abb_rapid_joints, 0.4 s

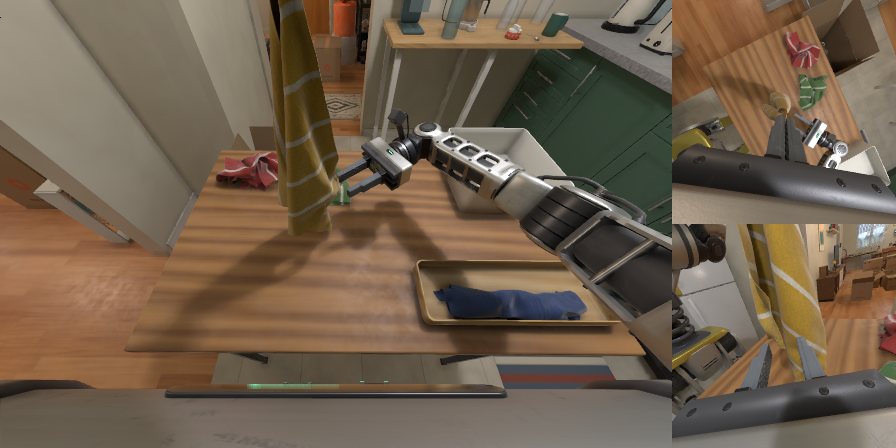R joints 59 23 -65 56 142 -91 -98, 448 -22 1014, -50 85 -14, 86 51 0, 36. L joints 143 7 -105 75 123 -106 111, 409 44 1327, 22 26 -94, 77 -64 0, 2. Torso joints 476. Base. Head 0 54. Camera 113 0 1339, 58 0 -81, 0 -100 0
T_ROB_R: MoveAbsJ [58.6,22.8,-65.3,55.8,141.9,-90.9,-97.7], vmax, fine, tool0;
T_ROB_R: g_MoveTo 36.0;
T_ROB_L: MoveAbsJ [143.1,7.4,-104.6,75.4,123.5,-106.2,111.0], vmax, fine, tool0;
T_ROB_L: g_MoveTo 1.8;
Set_torso [475.7];
Set_base [0.0,0.0,0.0];
Set_head [0.0,54.3];

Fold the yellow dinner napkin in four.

T_ROB_R: MoveAbsJ [56.1,24.8,-64.9,64.1,141.1,-85.8,-95.1], vmax, fine, tool0;
T_ROB_L: g_MoveTo 3.0;
